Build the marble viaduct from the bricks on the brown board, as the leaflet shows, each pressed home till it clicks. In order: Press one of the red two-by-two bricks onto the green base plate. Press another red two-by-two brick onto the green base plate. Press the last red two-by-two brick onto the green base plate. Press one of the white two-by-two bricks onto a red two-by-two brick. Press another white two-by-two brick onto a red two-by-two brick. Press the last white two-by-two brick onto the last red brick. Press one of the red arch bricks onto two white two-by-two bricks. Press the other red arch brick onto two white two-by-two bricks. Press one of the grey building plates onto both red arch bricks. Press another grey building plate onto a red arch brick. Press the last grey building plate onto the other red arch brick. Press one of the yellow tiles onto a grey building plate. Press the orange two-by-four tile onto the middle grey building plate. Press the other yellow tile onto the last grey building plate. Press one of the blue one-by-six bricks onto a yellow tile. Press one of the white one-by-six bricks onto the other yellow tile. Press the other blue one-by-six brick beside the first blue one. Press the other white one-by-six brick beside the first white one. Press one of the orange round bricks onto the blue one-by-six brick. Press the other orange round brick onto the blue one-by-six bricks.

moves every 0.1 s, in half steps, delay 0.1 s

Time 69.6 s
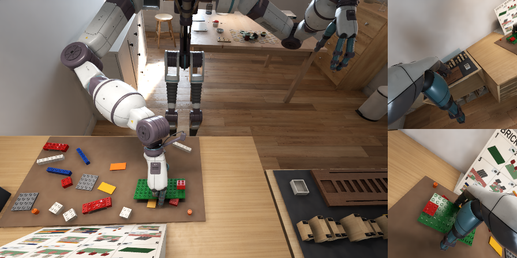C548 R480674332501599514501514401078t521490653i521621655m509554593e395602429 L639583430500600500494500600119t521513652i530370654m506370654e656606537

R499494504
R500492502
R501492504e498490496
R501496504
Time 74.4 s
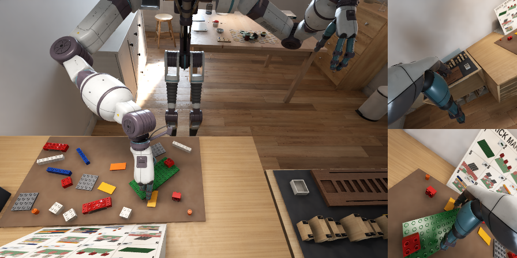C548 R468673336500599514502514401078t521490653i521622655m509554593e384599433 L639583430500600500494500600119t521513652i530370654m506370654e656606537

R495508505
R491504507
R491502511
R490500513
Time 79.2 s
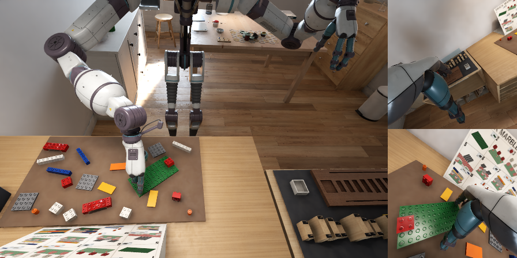C548 R459675345500599511502511401080t521490653i522627654m509554593e374600442 L639583430500600500494500600119t521513652i530370654m506370654e656606537

hold
R500504498
R501496494e506488487
R501476494
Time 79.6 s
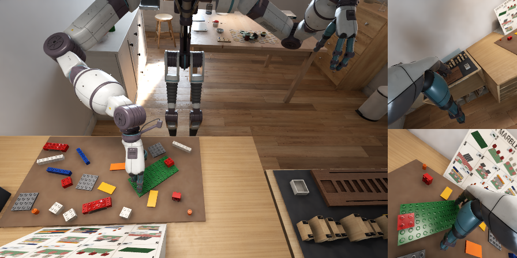C548 R458675345500599512502512401080t521490653i521626654m509554593e373600442 L639583430500600500494500600119t521513652i530370654m506370654e656606537

R501458494
R502446500502500500500
R501450504
R499468504
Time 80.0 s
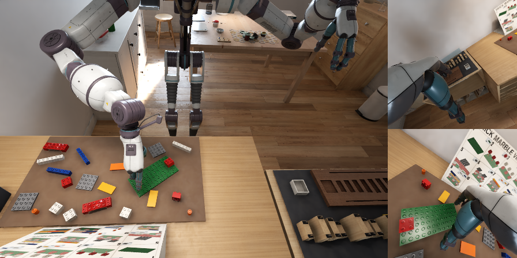C548 R459668345500599514501514401080t521490653i521626654m509554593e373597441 L639583430500600500494500600119t521513652i530370654m506370654e656606537

R498488500
hold
hold
hold
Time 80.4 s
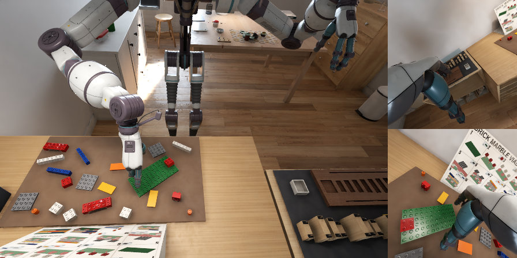C548 R458663345500599514501514401080t521490653i521626654m509554593e372595441 L639583430500600500494500600119t521513652i530370654m506370654e656606537

hold
Rt500499500i500502500
Rt500497499i500503499
Rt500497499i500503499
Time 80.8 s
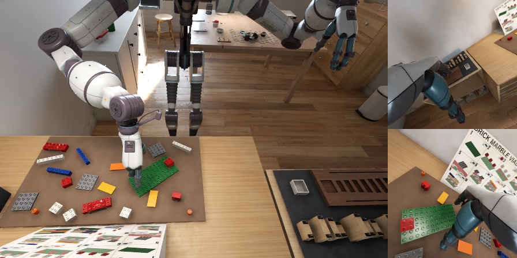C548 R458663345500599514501514401082t521489653i521628653m509554593e372595440 L639583430500600500494500600119t521513652i530370654m506370654e656606537

hold
hold
hold
hold
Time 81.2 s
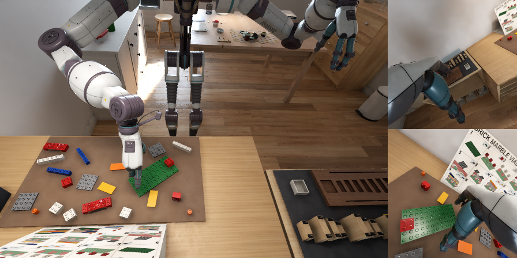C548 R458663345500599514501514401084t521487652i521628653m509554593e372595440 L639583430500600500494500600119t521513652i530370654m506370654e656606537

hold
R511500509496492501500t500507502i500498501
R526500517492480499500t500509501i500495501
R544500529492468499500e491498507
R555500537492458499500t501505500i500496501e491496505
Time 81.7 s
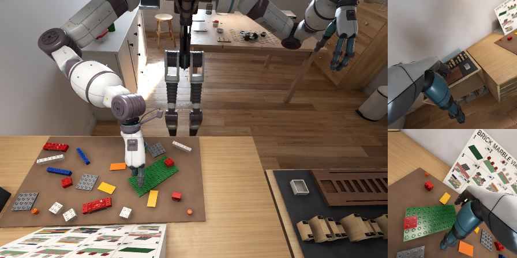C548 R460663346499599512506512401081t521490653i521627654m509554593e371596441 L639583430500600500494500600119t521513652i530370654m506370654e656606537

R566502542492450497500t500504500i500495500e493498505
R568508546491446495500t500505500i500494500e497502504
R564506540491450495500t500505500e498502502
R553510535493458495500t500505500i500495500e500502502
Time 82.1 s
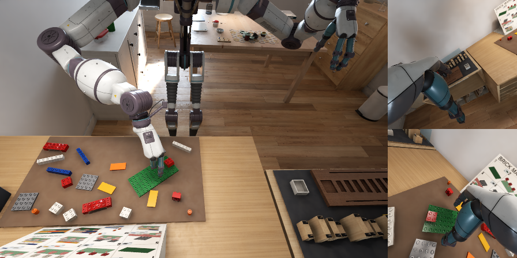C548 R474664355498600504542504409067t521499653i522618655m509554593e370595442 L639583430500600500494500600119t521513652i530370654m506370654e656606537

R540510525497470494500t500505500i500494500
R528506516499478496500t500505500i500494500
R515508510t500505500i500494500
R506508503t500505500i500494500
